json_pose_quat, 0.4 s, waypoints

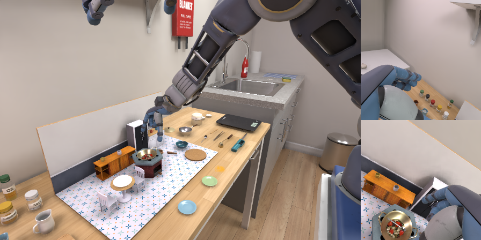R 780 -54 960, 7 27 -96, 97 -23 0, 58, tips 14 -8 104, 13 87 104, 6 37 62, -8 34 56. L 564 192 1287, 80 -30 -51, -35 -93 0, 81, tips 13 10 103, 18 -89 104, 3 -89 105, -11 -90 102. Camera 361 388 1244, 53 -77 -37, -82 -57 1
{"right": {"position": [0.780, -0.054, 0.960], "rotation": [0.087, -0.776, -0.615, -0.111], "gripper": 0.058, "thumb": [0.014, -0.008, 0.104], "index": [0.013, 0.087, 0.104], "middle": [0.006, 0.037, 0.062], "ring": [-0.008, 0.034, 0.056]}, "left": {"position": [0.564, 0.192, 1.287], "rotation": [0.089, 0.855, -0.157, 0.486], "gripper": 0.081, "thumb": [0.013, 0.010, 0.103], "index": [0.018, -0.089, 0.104], "middle": [0.003, -0.089, 0.105], "ring": [-0.011, -0.090, 0.102]}}

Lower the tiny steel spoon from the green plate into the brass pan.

{"right": {"position": [0.720, -0.090, 0.985], "rotation": [0.126, -0.766, -0.610, -0.156], "gripper": 0.061, "thumb": [0.012, -0.011, 0.104], "index": [0.013, 0.089, 0.104], "middle": [0.006, 0.037, 0.061], "ring": [-0.008, 0.033, 0.055]}}
